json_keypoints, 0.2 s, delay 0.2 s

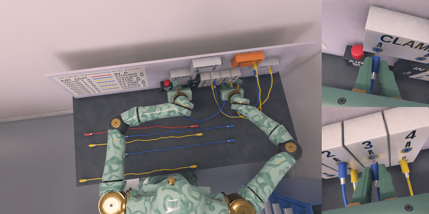R 686 -273 114, 69 13 -71, 19 -98 -1, 13. L 636 4 216, 70 12 -71, 16 -99 0, 13. Base. Camera 269 65 1305, 23 1 -97, 4 -100 0
{"right": {"points": [603.3, -289.7, 199.3, 683.3, -257.4, 114.3, 689.4, -289.5, 114.1]}, "left": {"points": [552.7, -10.5, 300.8, 638.9, -12.7, 215.8, 633.6, 20.0, 215.9]}, "base": [0.0, 0.0, 0.000]}

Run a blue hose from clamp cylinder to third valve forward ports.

{"right": {"points": [614.0, -287.9, 200.1, 695.2, -261.8, 115.1, 698.9, -281.4, 114.9]}, "left": {"points": [562.3, -8.6, 301.3, 647.6, -4.4, 216.4, 644.3, 15.4, 216.4]}, "base": [0.0, 0.1, 0.000]}
